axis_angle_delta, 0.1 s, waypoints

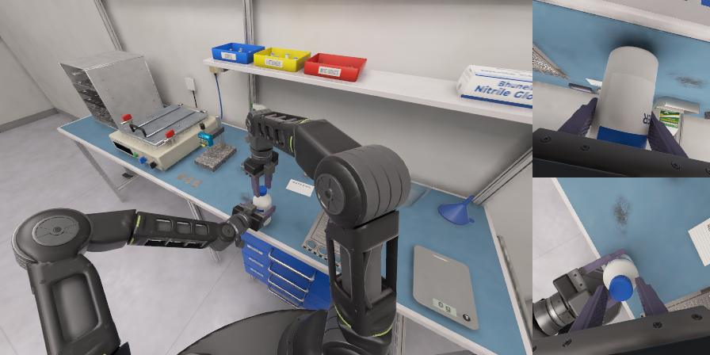R 520 -134 1067, 0 0 -100, 51 -86 0, 47. L 532 -145 957, 63 -66 -42, 72 69 0, 71. Camera 53 -22 1587, 70 -19 -69, -26 -96 0

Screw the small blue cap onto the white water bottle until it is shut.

right position: 0.0 0.0 0.9; rotation: -0.16 -0.81 -0.57 0.1; gripper: 7.0
left position: 0.0 -0.1 0.1; rotation: 0.41 0.56 -0.72 0.4; gripper: 5.8
